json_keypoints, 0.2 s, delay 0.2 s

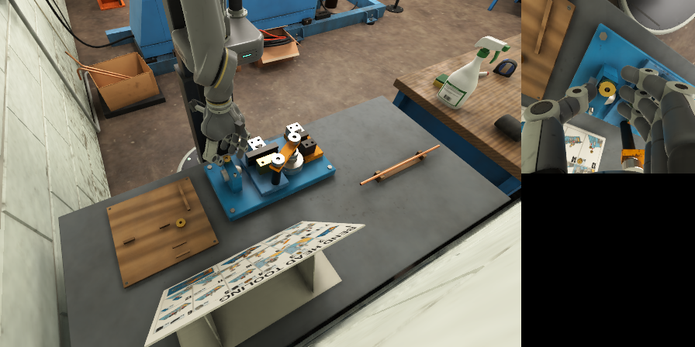R 480 -131 135, 0 0 -100, -47 88 -1, 31, tips 0 -28 176, 30 26 178, 0 26 178, -30 26 178. Base. Camera 967 -287 729, -51 29 -81, 47 88 2
{"arm": {"points": [479.6, -130.4, 255.4, 492.0, -153.5, 135.6, 468.1, -108.3, 135.3], "thumb": [0.0, -28.1, 175.9], "index": [30.3, 25.7, 177.6], "middle": [0.0, 26.3, 178.4], "ring": [-30.3, 26.1, 177.9]}, "base": [0.0, 0.0, 0.000]}

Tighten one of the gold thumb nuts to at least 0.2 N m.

{"arm": {"points": [480.0, -130.6, 247.8, 503.6, -141.1, 127.8, 456.0, -121.3, 127.8], "thumb": [0.0, -28.6, 176.0], "index": [30.3, 25.5, 177.6], "middle": [0.0, 26.5, 178.0], "ring": [-30.3, 26.4, 178.0]}, "base": [0.2, 0.0, 0.000]}
